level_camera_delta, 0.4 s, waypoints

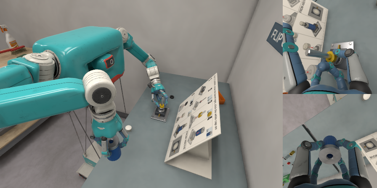R -97 401 284, 1 100 0, 100 -1 -8, 44, tips 0 -28 123, 28 0 123, 0 30 123, -29 0 123. L 117 551 656, 22 59 -78, -96 -2 -28, 23, tips 0 19 123, 98 0 106, 0 -17 124, 17 0 79. Base. Camera 1481, 0 58 81, 100 0 0

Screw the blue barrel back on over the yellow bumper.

R500499500500500500485t500512496i482497493m499484494r518497493 L500500500500500500514t500509499i500500500m500495500r500500501 B500500500
